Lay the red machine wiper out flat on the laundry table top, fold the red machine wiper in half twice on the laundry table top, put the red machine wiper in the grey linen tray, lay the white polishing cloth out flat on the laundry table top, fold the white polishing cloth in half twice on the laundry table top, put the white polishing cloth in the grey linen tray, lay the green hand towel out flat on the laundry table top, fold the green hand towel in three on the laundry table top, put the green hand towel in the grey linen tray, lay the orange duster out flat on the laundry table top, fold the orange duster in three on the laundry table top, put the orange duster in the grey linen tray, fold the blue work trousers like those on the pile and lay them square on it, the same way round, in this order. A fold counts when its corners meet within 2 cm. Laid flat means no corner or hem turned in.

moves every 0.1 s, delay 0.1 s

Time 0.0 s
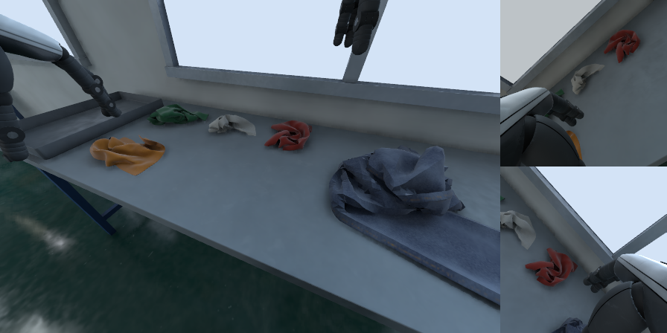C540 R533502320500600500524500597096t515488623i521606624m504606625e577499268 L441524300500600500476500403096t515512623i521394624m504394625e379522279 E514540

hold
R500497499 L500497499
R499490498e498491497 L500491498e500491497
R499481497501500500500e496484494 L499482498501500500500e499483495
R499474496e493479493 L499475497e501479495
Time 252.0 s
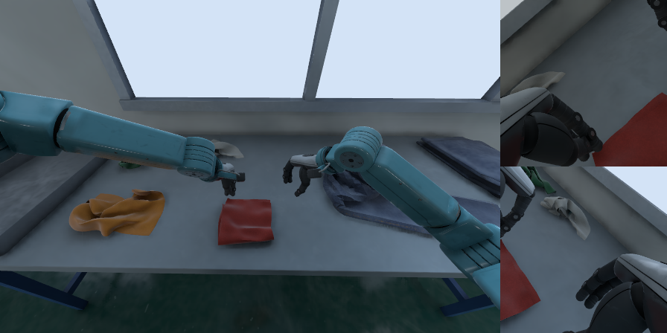C540 R532592338484599494466500594042t515518624i521575625m504575625e602574278 L483600338509599490491491401000t515448621i524455623m504453623e415519293 E500540

Li495506497
Lt503488494i497510495m501504498
Lt504486493i498512494
hold
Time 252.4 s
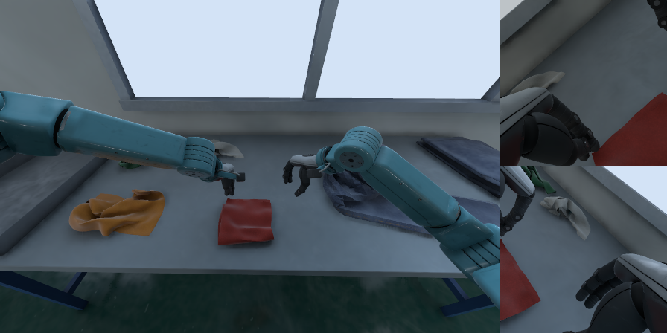C540 R532593338484599494466500594042t515518624i521575625m504575625e602574278 L483600338509599490491491401000t514447621i523453624m504452624e415519293 E500540

Lm500505497
Li496510495
hold
Lt503488494
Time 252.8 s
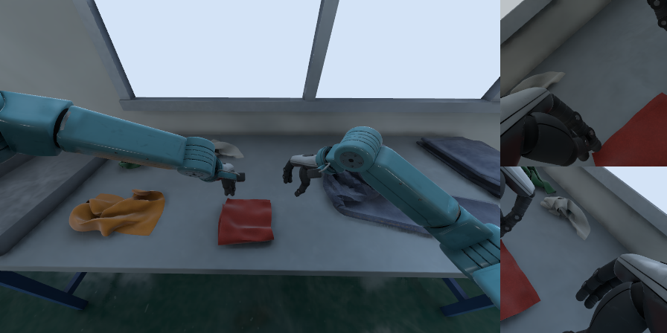C540 R532593338484599494466500594042t515518624i521575625m504575625e602574278 L483600338509599490491491401000t514446620i523454623m504453623e415519293 E500540

Lt503489494i496509496m501504498
hold
Lt503489495i497510495
Li498512494
hold
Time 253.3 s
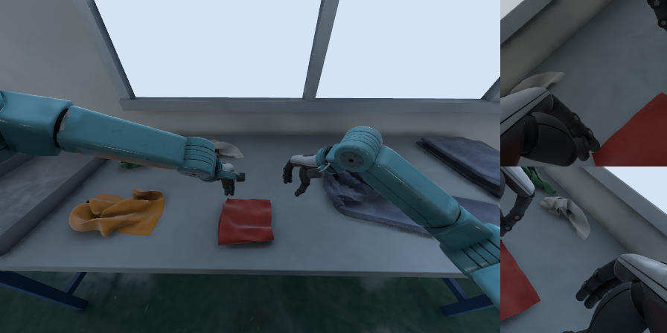C540 R532593338484599494466500594042t515518624i521575625m504575625e602574278 L483600338509599490491491401000t514446620i522453624m504452624e415519293 E500540

Lt503491495i496508496
Lt502492496i495506497m500504498
Lt502491495i496507496
Lt504490495i498511495m501505498
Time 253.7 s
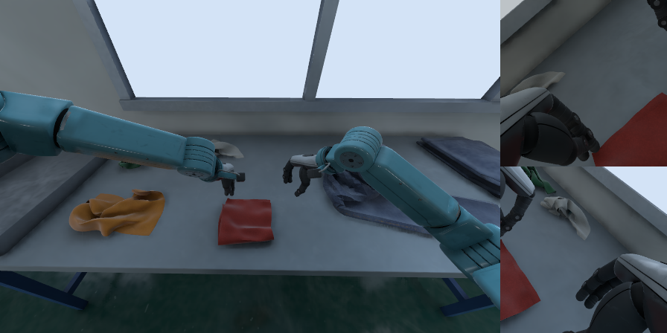C540 R532593338484599494466500594042t515518624i521575625m504575625e602574278 L483600338509599490491491401000t513445620i521453624m503452624e415519293 E500540

Li499511495
hold
Lt503493497i498509496m500504498
hold
Lt503494497i499508496m501503498
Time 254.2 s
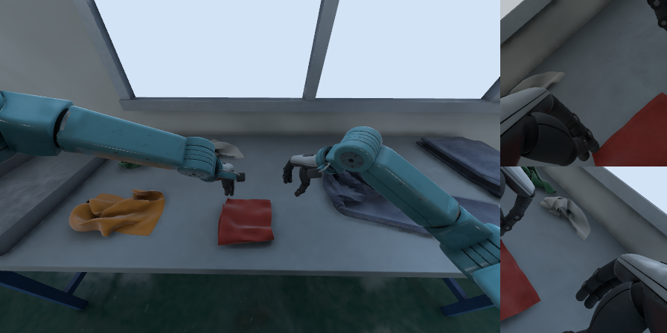C540 R532593338484599494466500594042t515518624i521575625m504575625e602574278 L483600338509599490491491401000t513445620i521453624m504452624e415519293 E500540

Lt503497499i498506498m501502499
Lt503496498i498506497
L499500499501502499500t503495497i498508496m501503498
L496500497503508498500t502502500i499503498m500499499
L492500495504514498500t502510503i500497500m500496500
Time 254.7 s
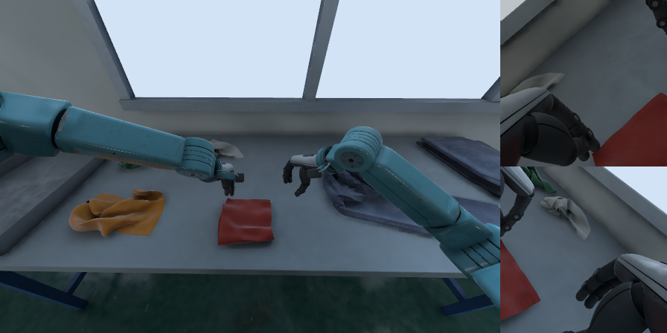C540 R532593338484599494466500594042t515518624i521575625m504575625e602574278 L483600338510599491488492401000t514445620i522453624m504452624e414519293 E500540

L491500494505517497500t501520505i501489502m500489502
L492499493505518497500t501517505i500492502m500493502
L492500493505518497500t501522506i500488502m500488502
L492500494505517497500t501520506i500490502m500492502
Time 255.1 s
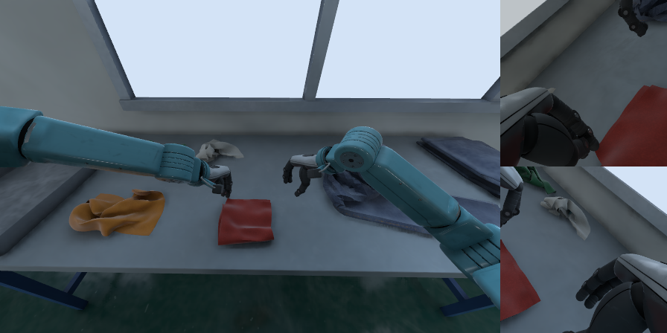C540 R532592338484599494466500594042t515518624i521575625m504575625e602574278 L480600335512599496464500407000t514445618i522452623m504450623e405521290 E500540

L491500494505517497500t501524507i501486503m500487503
L491500494506517497500t501521507i500488504m500492504e479507488
L491500494505517497500t501525507i500484504m500489503e481505488
L490501494505518497500t501523507i500487503m500491503e485502489
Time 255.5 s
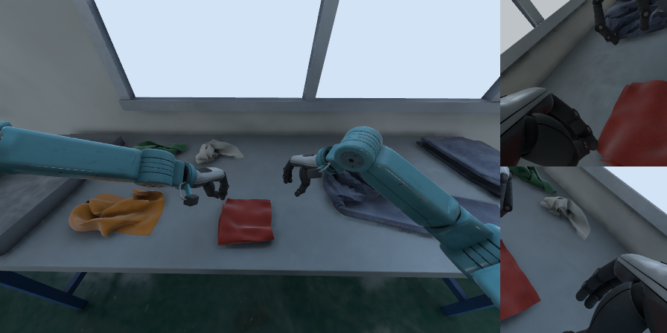C540 R532592338484599494466500594042t515518624i521575625m504575625e602574278 L476600333516599500442510419000t514445617i521451622m504447622e397523285 E500540

L490500494505518497500t502526507i500483503m500486503e490497491
L491502493504517497500t501523508i500487505m500491504e494491493
Re500502501 L493500495504515497500t501527508i500481505m500489504e501486496
L495499497505513498500t502527506i501480504m501489502e490510494
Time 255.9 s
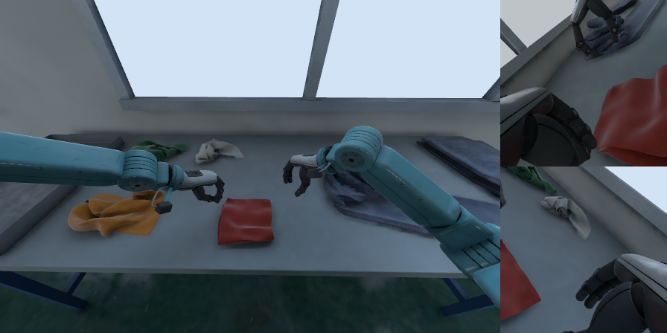C540 R532592338484599494466501594042t515518624i521575625m504575625e602574278 L473600330521598502425517436003t513458622i521443624m504438625e392521280 E500540

L494499496505513499500t501508501i500495500m500497500e476538488
L490501494504515498500t501507500i500495500m500494500e473548484
L489500494505517497500t501503500i499498500m500498500e480541484
L490501494506518497500t501508500i500493500m500492500e486533488
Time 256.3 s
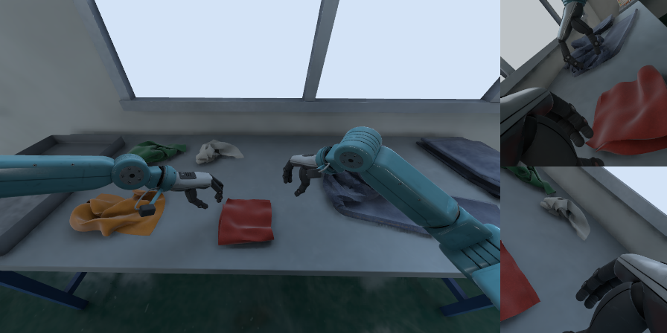C540 R532593338484599494466500594042t515518624i521575625m504575625e602575278 L469600328525597504413524457031t515476624i521430625m504430625e383537275 E500540

L491500494506518497500t500503500i500497500m500497500e491525490
L491500494505518497500t500507500i500493500m500494500
L493498495505515497500m500496500
hold
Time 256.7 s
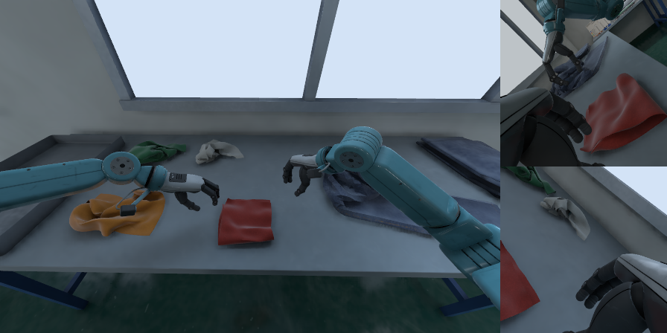C540 R532593338484599494466500594042t515518624i521575625m504575625e602575279 L466600326530595505407531481044t515483624i521423625m504424625e380546272 E500540

Li500499500
hold
hold
L509508496500503497500t500499500i500501500m500501500
L518516493501506494500t500497500i500503500m500502500
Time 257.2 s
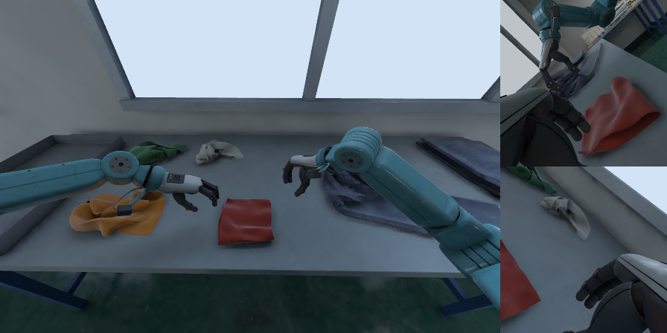C540 R532593338484599494466500594042t515518624i521575625m504575625e602575278 L466600326531595505407532484047t515484624i521422625m504423625e381547272 E500540

L522520491501506492500t500496500i500502500
L521518492501505492500t500498500i500502500
L515512495501503495500t500496500i500502500m500502500
L510505498t500501500i500501500m500501500
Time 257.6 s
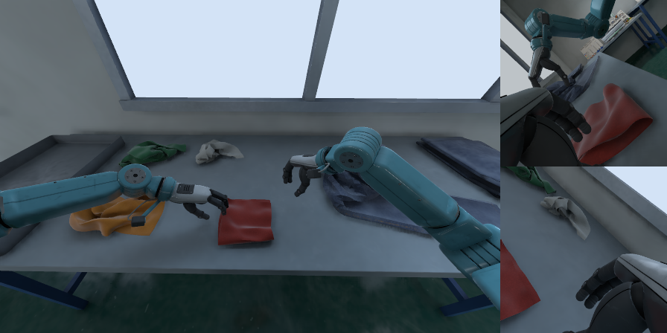C540 R532593338484599494466500594042t515518624i521575625m504575625e602575278 L475607322541591503409542492041t515481624i521425625m504424625e384556274 E500540

L507501499t500501500
L507500499i500499500
L507500500
L508500501e505497507
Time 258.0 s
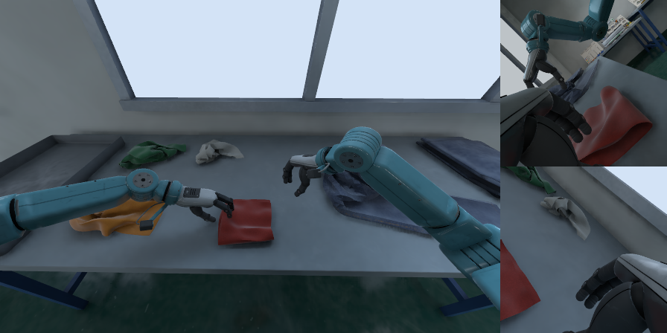C540 R532593338484599494466500594042t515518624i521575625m504575625e602575278 L478608322542591504410542492041t515481624i521425625m504425625e385556275 E500540

L510500501
L511499501
L510500501
L510500501
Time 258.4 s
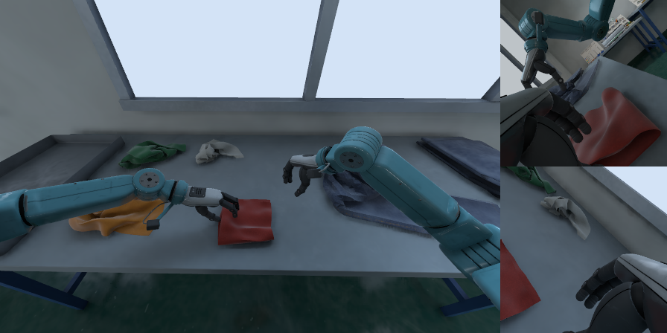C540 R532593338484599494466500594042t515518624i521575625m504575625e602574278 L482608322542591504410542492041t515481624i521425625m504425625e387555277 E500540

L510500501
L510499501
hold
L502500500
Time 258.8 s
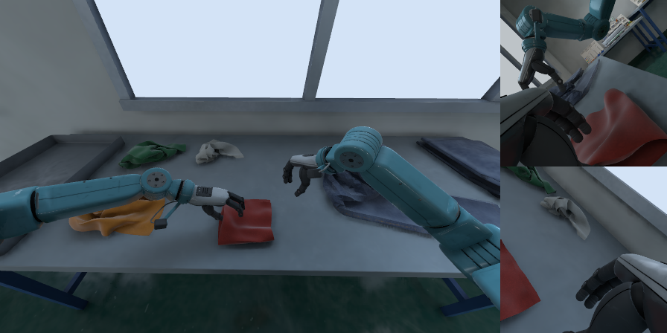C540 R532593338484599494466500594042t515518624i521575625m504575625e602574278 L486608323542591504410542492041t515481624i521425625m504425625e390555280 E500540

hold
hold
L500499504t500498500i500501500m500501500
L499498508t500493499i500504499m500502499
L499497511t500499500i500501500m500501500
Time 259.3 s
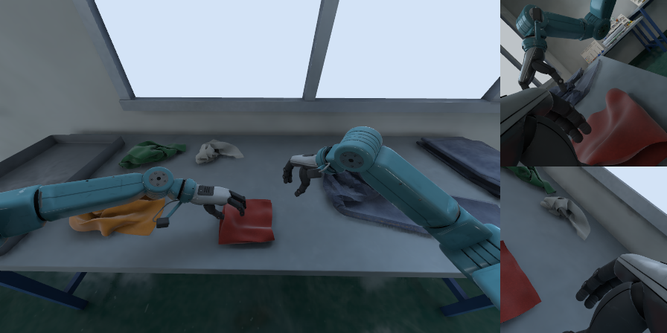C540 R532593338484599494466500594042t515518624i521575625m504575625e602574278 L486607324542591504410542492040t515481624i521425625m504426625e390555280 E500540

L500496511t500494499i500504500m500502500
L500496511t500500501i500501501
L499496511t500498500i500501500m500501500
L499497511t501490498i500507499m500504499
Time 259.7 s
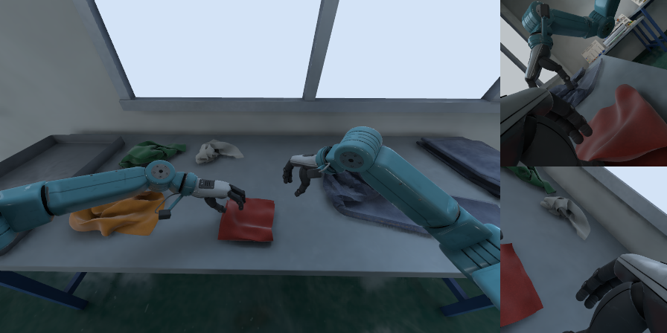C540 R532593338484599494466500594042t515518624i521575625m504575625e602574278 L486606328542591504410542492033t515477624i521428626m504428625e392556282 E500540

L499498510t500496500i500505500m500504500
L500499510m500504500e506498505
L500499511t500500501i500501500m500500501
L499498511t501490497i500507498m500503499
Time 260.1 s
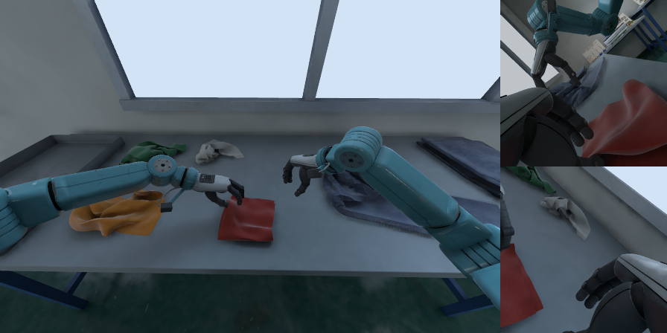C540 R532593338484599494466500594042t515518624i521575625m504575625e602575278 L486605333542591504410542492024t515472624i521433625m504432625e395556284 E500540

L499499509t500501500i500501500m500501500
L499499506t500495499i500504500m500503500
Lt499504502i500498501m500501501
Lt500499500i500501500m500501500
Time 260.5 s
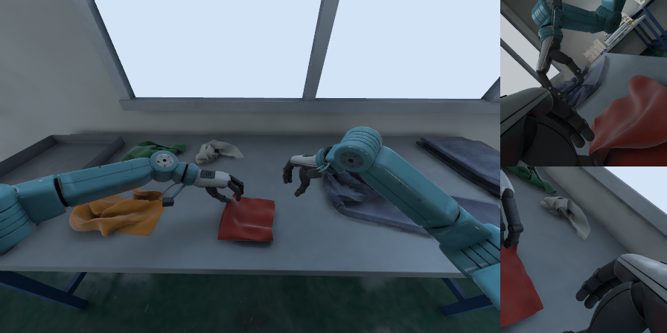C540 R532593338484599494466500594042t515518624i521575625m504575625e602575278 L485605336542591504410542492017t516468623i521437625m504434625e396556285 E500540

Lt499503501i500498500m500501500
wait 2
Lt500501500
hold
L500500500500500499500
L500500500500500496500
L501501500501500491500
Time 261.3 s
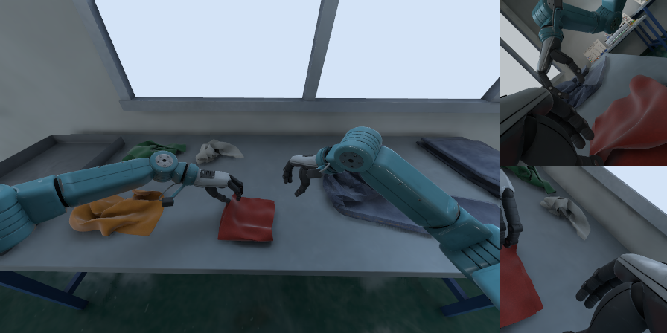C540 R532593338484599494466500594042t515518624i521575625m504575625e602575278 L486605336544590504411544492021t515471624i521435625m504435625e396557284 E500540

L501500500501500488500e499526491
L501501500501500488500e501530489
L501501501501500488500e503529489
L502501500501500488500e505528490
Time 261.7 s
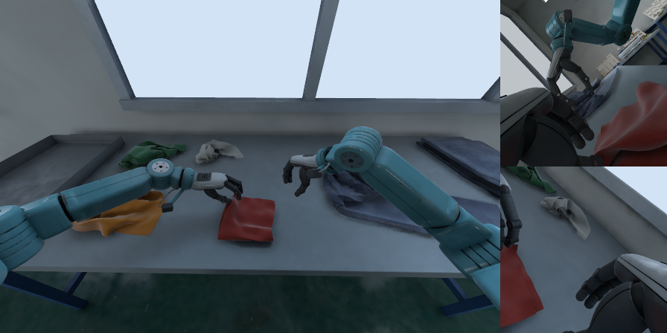C540 R532593338484599494466500594042t515518624i521575625m504575625e602575278 L487604336559581505419559493021t515471624i521435625m504435625e396568280 E500540

L502501500501500488500e506528489
L502501499501500489500t500498500i500501500m500502500e508527489
L501501499501500493500i500501500m500501500e506519492
L499502500t501492498i500504499m500502499e503510495
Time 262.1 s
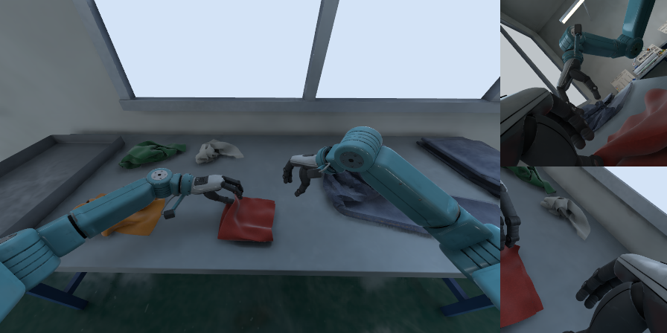C540 R532592338484599494466500594042t515518624i521575625m504575625e602574278 L488604336570571506429570494018t515470624i521436625m504436625e398578276 E500540

L498503500500500499500t500497500i500503500m500504500e502504498
L498502500t500497500i500503500
L498502500i500502501m500504501
Lt500497500i500503500m500505500
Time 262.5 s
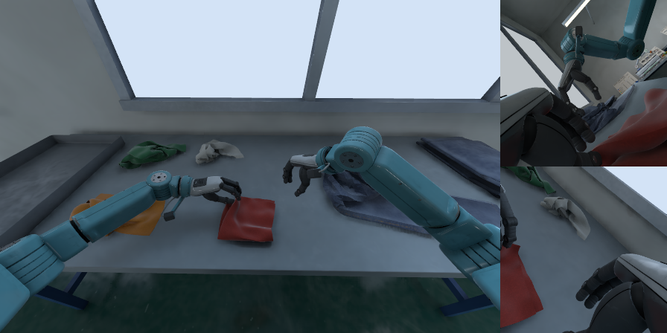C540 R532593338484599494466500594042t515518624i521575625m504575625e602575278 L487605336570571506430571494010t516465624i521440625m504440625e399580275 E500540

L499502500i500504500m500505500
Lt500497500i500505500m500505500
L499501500t499497500m500505500e501504498
Lt499497500i500505500m500505500
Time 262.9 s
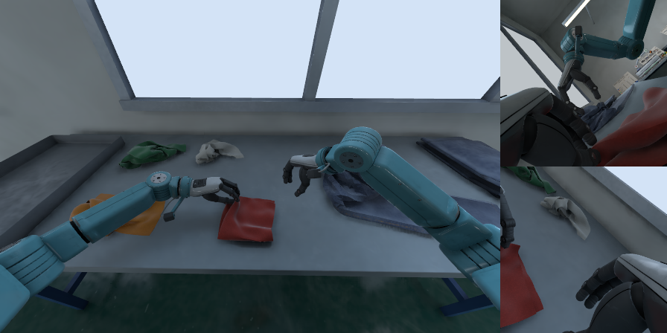C540 R532593338484599494466500594042t515518624i521575625m504575625e602575278 L486606336570571506430571494003t516463624i521444625m504446626e399580275 E500540

Lt500497501i500505500m500506500
Lt500496500i500506499m500506499
Lt500494500i500507499m500505499
Lt500492498i500505499m500504498
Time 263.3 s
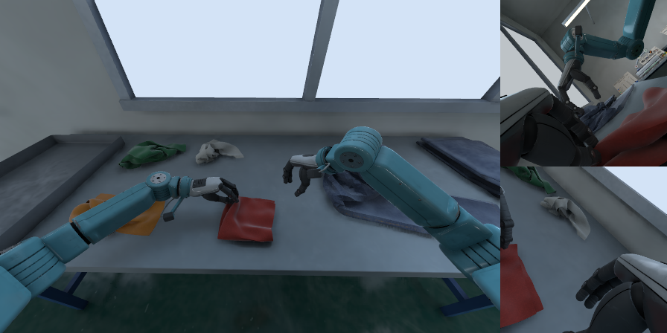C540 R532593338484599494466500594042t515518624i521575625m504575625e602575278 L486606336570571506430571494000t515463626i521447626m504450627e399581275 E500540

Lt501480493i499512495m501508496
Lt503469487i497519492m501512494
Lt503466484i497521490m501513493
Li496519491
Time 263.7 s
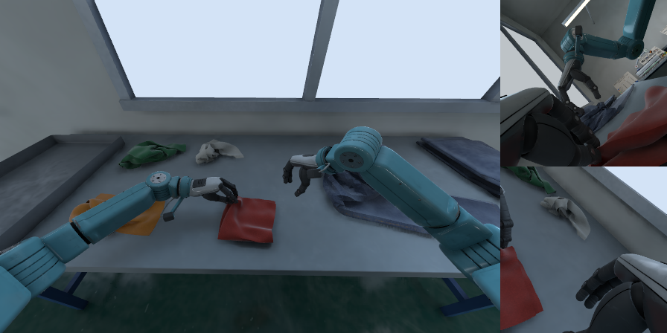C540 R532593338484599494466500594042t515518624i521575625m504575625e602575278 L486606336570571506429571494000t515459625i523449626m505459623e399581275 E500540

Lt504469485i496521490m500504497
hold
hold
hold
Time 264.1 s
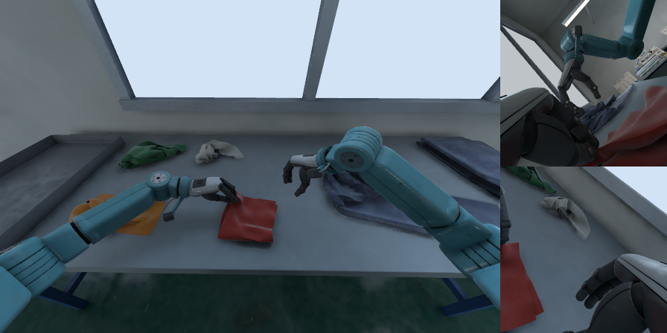C540 R532593338484599494466500594042t515518624i521575625m504575625e602575278 L486606336570571506429571494000t514458624i521448626m505458623e399581275 E500540

hold
hold
hold
hold
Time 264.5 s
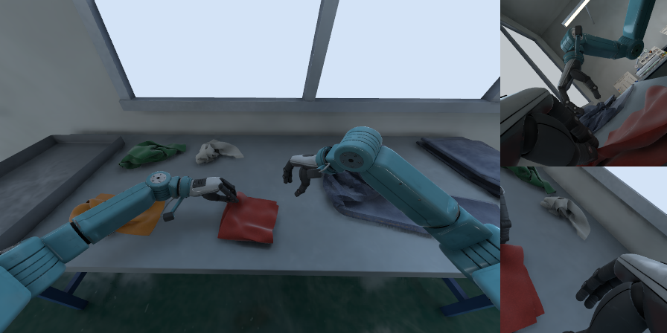C540 R532593338484599494466500594042t515518624i521575625m504575625e602575278 L486606336570571506429571494000t514457624i521448626m505458623e399581275 E500540

Lt505471486
hold
hold
hold
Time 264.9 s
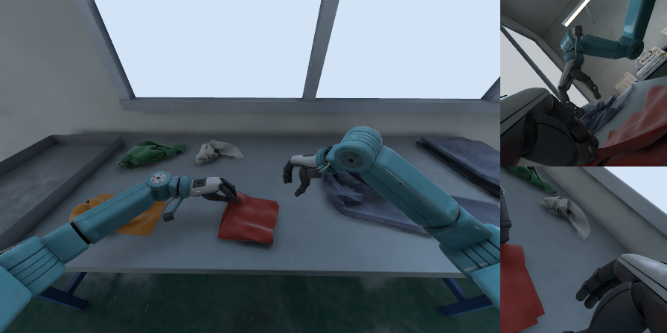C540 R532593338484599494466500594042t515518624i521575625m504575625e602575278 L486606336570571506430571494000t514457624i521448626m505458623e399581275 E500540

hold
hold
hold
hold
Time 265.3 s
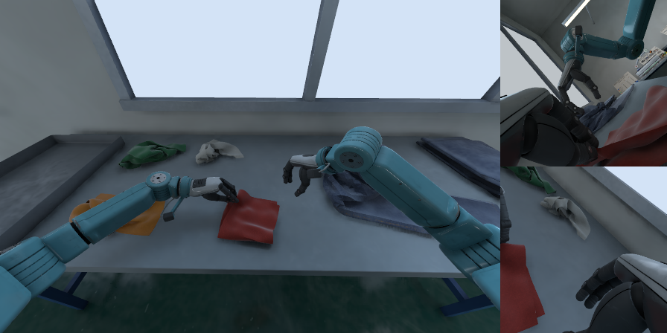C540 R532593338484599494466500594042t515518624i521575625m504575625e602575278 L486606336570571506430571494000t514457624i521448626m505458623e399581275 E500540

L498495498502497504500
L496489496503494507500
L495486496504492508500
L496487496504492508500
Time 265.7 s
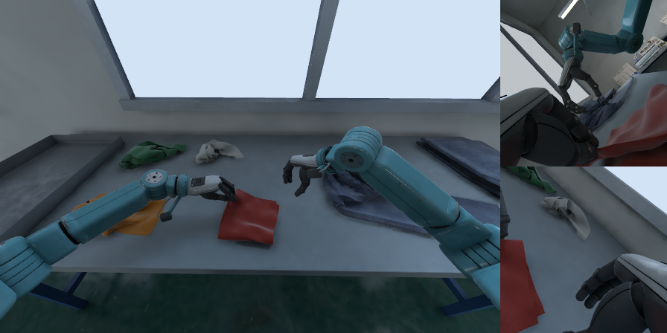C540 R532593338484599494466500594042t515518624i521575625m504575625e602575278 L485603335564576514424565491000t514457624i521448626m505458623e393576273 E500540

L496486496504492509500
L496486495503492509500
L496487494503492508500
L497487493503493508500
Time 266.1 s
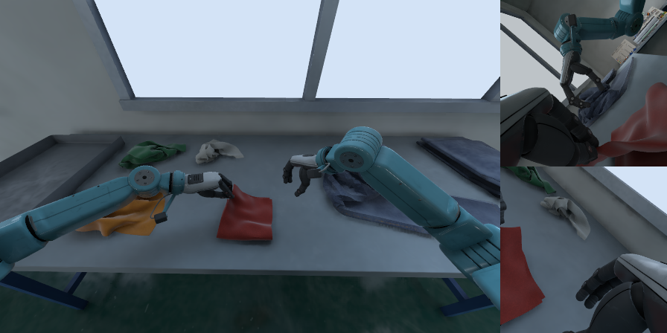C540 R532593338484599494466500594042t515518624i521575625m504575625e602575278 L483598334553582523419557486000t514457624i521448626m505458623e388569272 E500540

L497487492503494509500
L497488491503494509500e490457504
L497488491503493509500e493459504
L498489491503494508500e496472501
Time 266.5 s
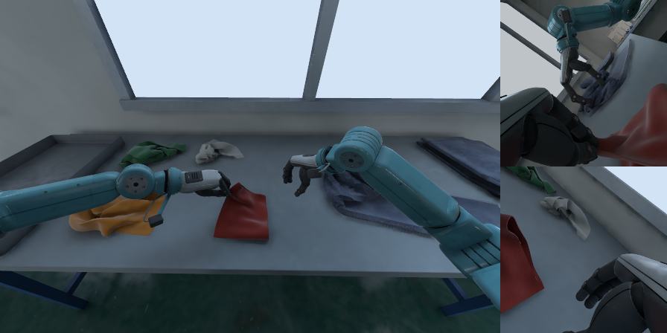C540 R532592338484599494466500594042t515518624i521575625m504575625e602574278 L481592330538586533413546479000t514456624i521447626m505457623e382549273 E500540

L499492495502496505500e499487500
hold
hold
L500500500
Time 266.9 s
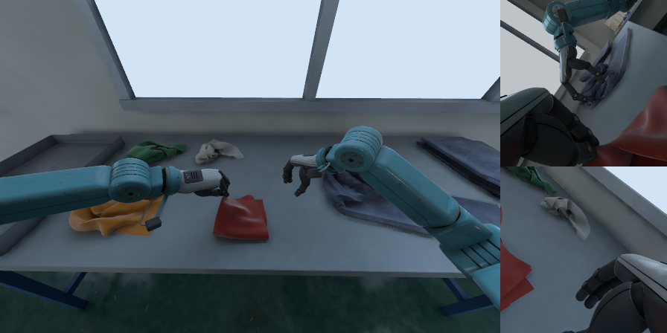C540 R532592338484599494466500594042t515518624i521575625m504575625e602574278 L481590329533587536412542477000t514456624i522448626m505457623e381546273 E500540

hold
hold
hold
hold
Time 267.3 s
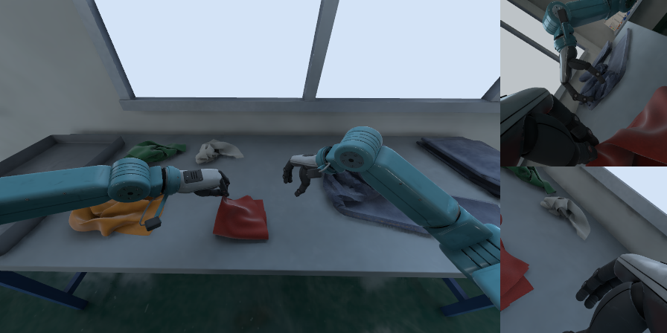C540 R532592338484599494466500594042t515518624i521575625m504575625e602574278 L480590329533587536412542477000t514456624i521448626m505457623e381546273 E500540

hold
hold
hold
hold
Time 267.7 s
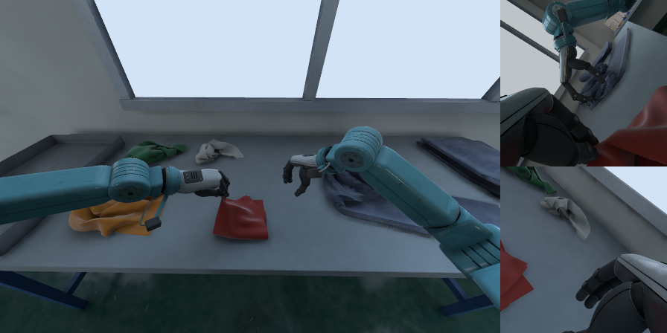C540 R532592338484599494466500594042t515518624i521575625m504575625e602574278 L480590329533587536412542477000t514457624i522448626m505457623e381546273 E500540

hold
hold
hold
hold
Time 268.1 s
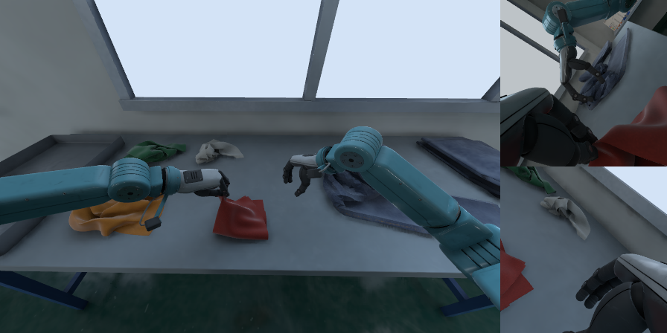C540 R532592338484599494466500594042t515518624i521575625m504575625e602574278 L480590329533587536412542477000t515457624i522447626m505457623e381546273 E500540

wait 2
R500500499500499500500
R499501497502495501500 L501501501
R498503495504490502500 L502503501500501499500
R498504493504488503500 L502503501499501499500
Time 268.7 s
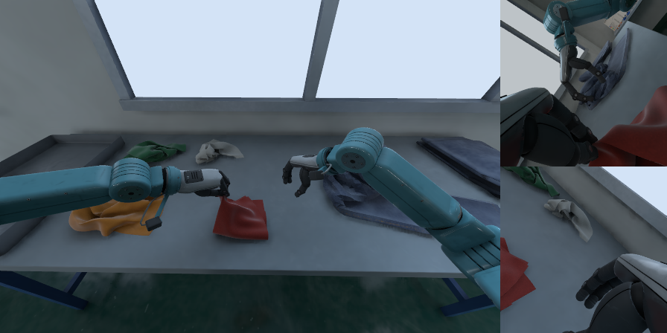C540 R532593337484599495459497591042t515518624i521575625m504575625e603575277 L481591329534587536412543478000t515457624i521447626m505457623e382546274 E500540

R498503493504487503500i500501500 L501503502
R497502492504487503500 L501503502499501499500
R498503493504487503500 L501504502
R498503493504487503500 L502504502499501499500
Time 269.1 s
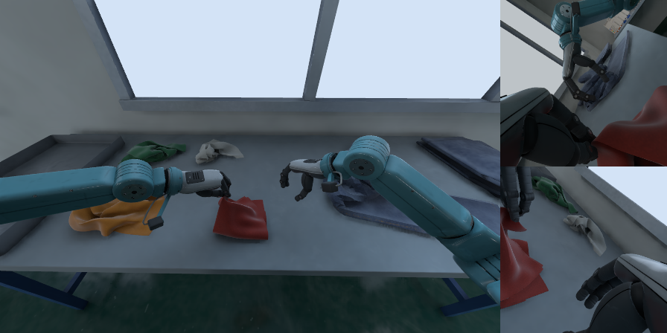C540 R531594334481598498445491583042t515518624i521576625m504575625e606576274 L481592330535587534413544478000t514456624i522447627m505457623e382546274 E500540

R499503493505487503500t500499500m500501500 L502504502
R498503493505487502500 L502503502499501499500
R498503493504487502500 L503504501
R498503493504487503500 L503504501499501499500
